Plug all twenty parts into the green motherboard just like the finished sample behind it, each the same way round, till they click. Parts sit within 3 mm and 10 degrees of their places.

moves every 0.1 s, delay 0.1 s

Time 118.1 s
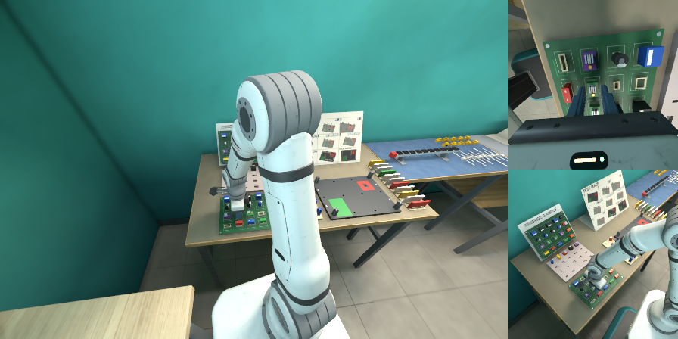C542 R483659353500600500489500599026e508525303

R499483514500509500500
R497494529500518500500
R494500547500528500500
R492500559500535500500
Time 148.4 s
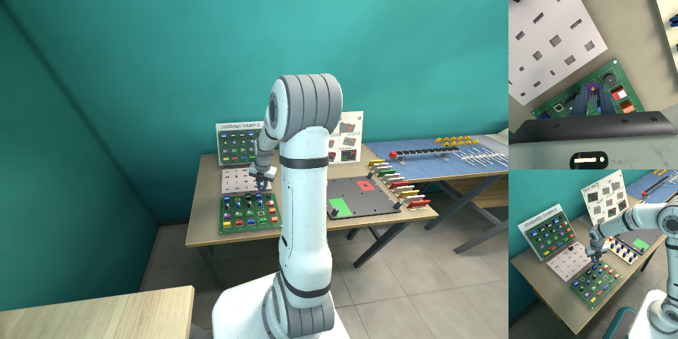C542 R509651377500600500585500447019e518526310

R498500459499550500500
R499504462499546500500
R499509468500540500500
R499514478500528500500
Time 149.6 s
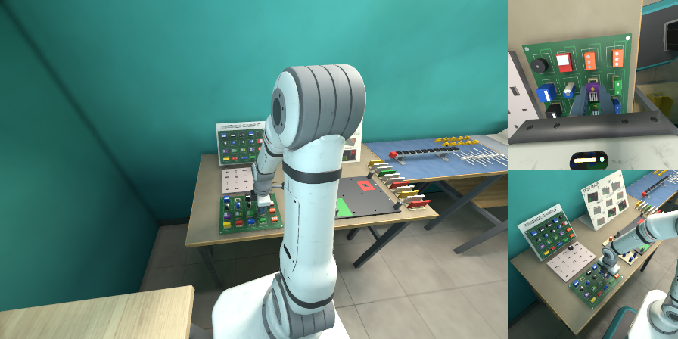C542 R508658355500600500511500401019e518523302

R500507500
R500513500
R500514499
R501512498
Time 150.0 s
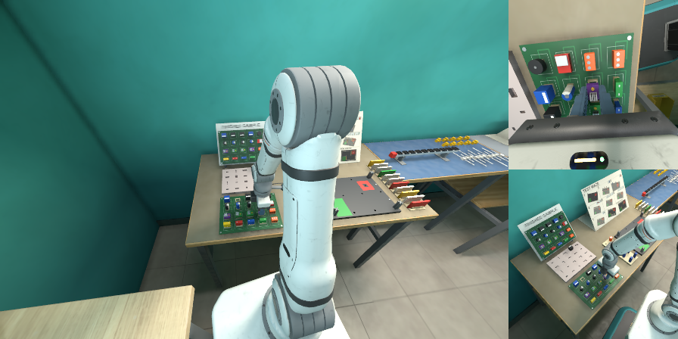C542 R508661355500600500511500401019e517525306

R499509499
R498508500
R499509501
R501511502
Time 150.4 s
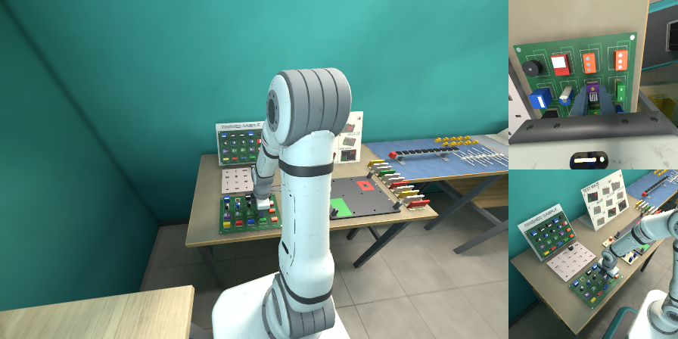C542 R507663356500600500511500401019e516526308

R501512501
R501512500
R500506500
R500500500
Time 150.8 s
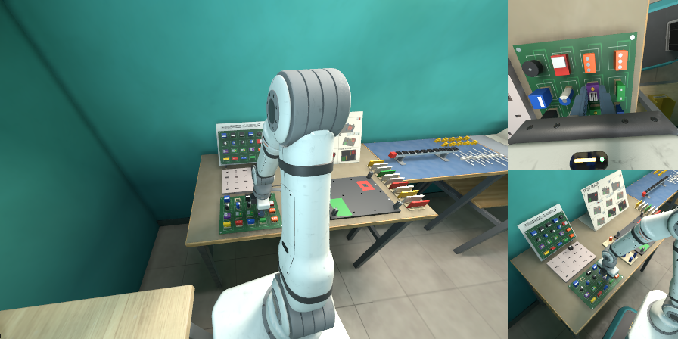C542 R508663356500600500511500401019e517525308

R500499500
hold
hold
R500499500500500500510
R500499500500500500507
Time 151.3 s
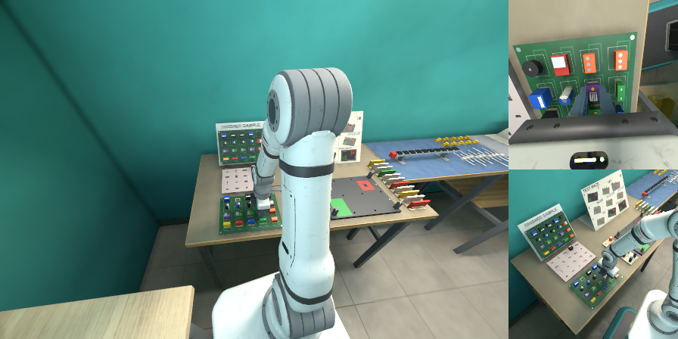C542 R508663355500600500511500401019e517525307

hold
hold
hold
hold
R500494500
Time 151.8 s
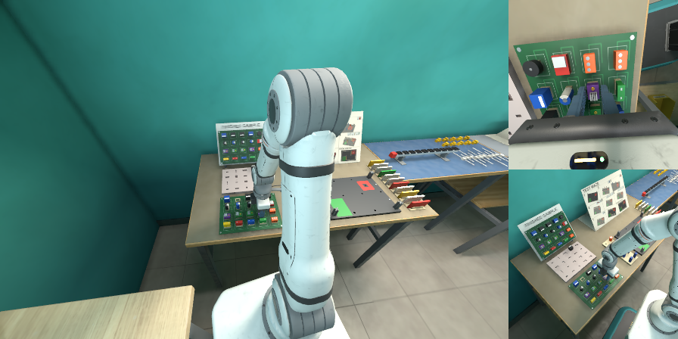C542 R508663355500600500511500401026e517525307

R500488500
R500480500
R500476502
R498482514
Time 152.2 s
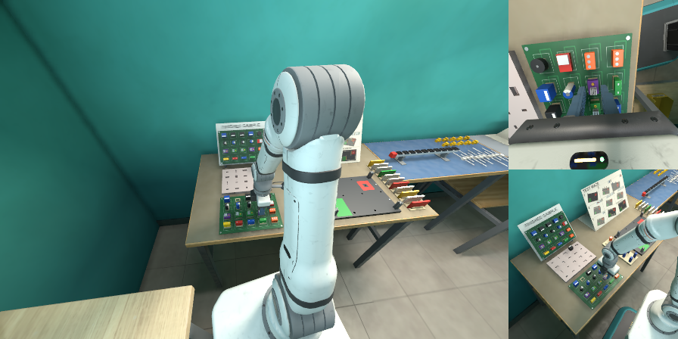C542 R508655356500600500511500401026e518523300

R496492529
R494499547
R493501558
R493501564
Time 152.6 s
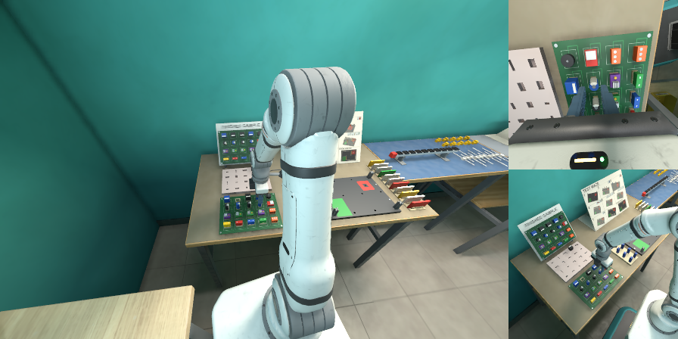C542 R506653373500600500511500401026e517527310

R493501565
R492500564
R492500564
R492500564
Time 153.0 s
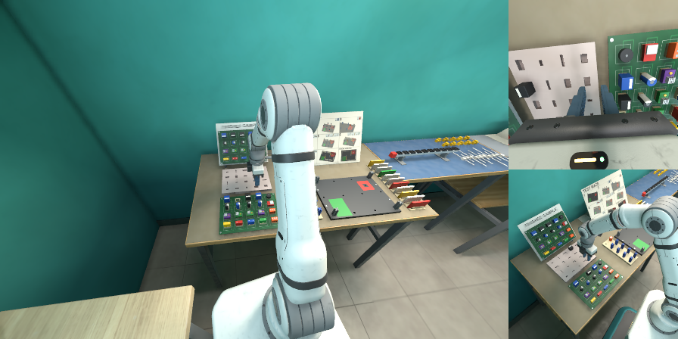C542 R503653400500600499511499401026e514537328

R493500563
R493500557
R494501549
R496505534
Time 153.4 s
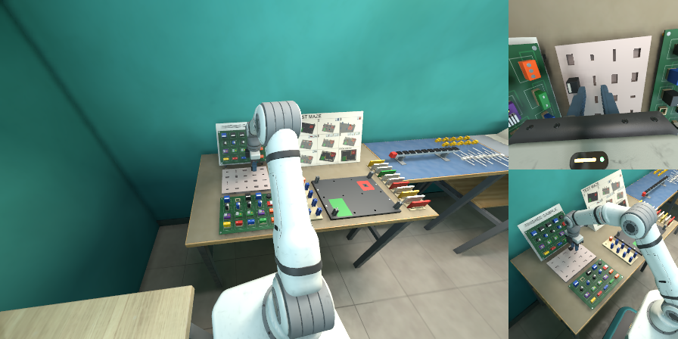C542 R500653424501600499511499401026e512551343

R498508520
R499506508
hold
R500500500
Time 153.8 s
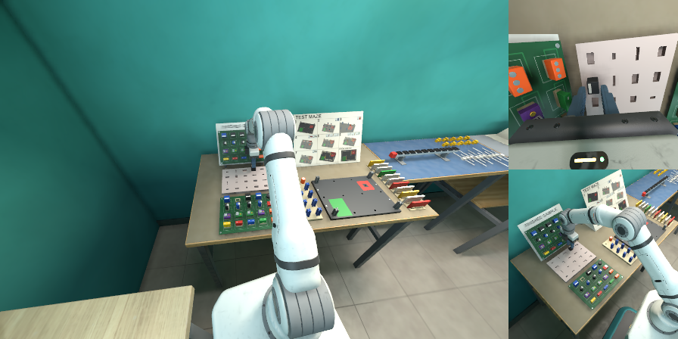C542 R500656429500600500511500401026e512556347

hold
R500501500
R500507500
R500514500
R501517499
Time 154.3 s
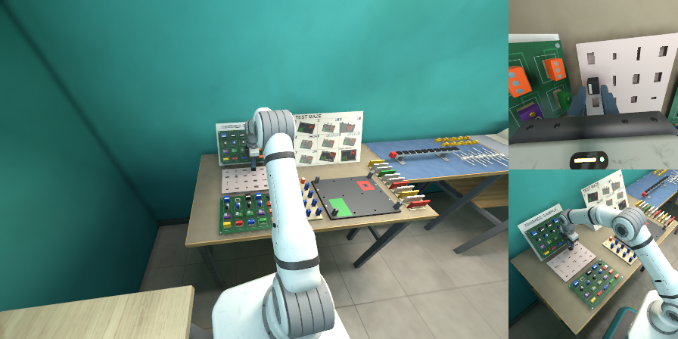C542 R500658430500600500511500401026e512557348

R501514499
R500508500
hold
hold
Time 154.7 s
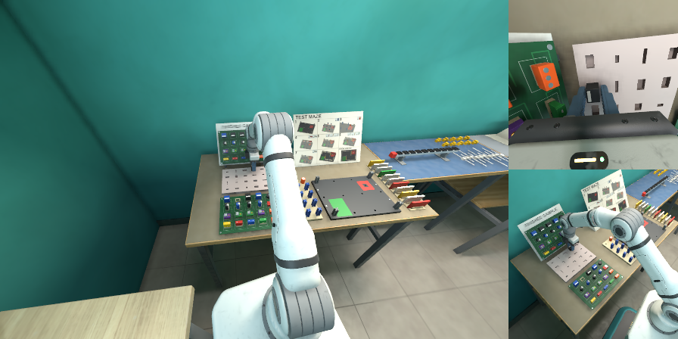C542 R500663429500600500511500401026e512559349

R500499499500500500474
hold
R500500500
hold
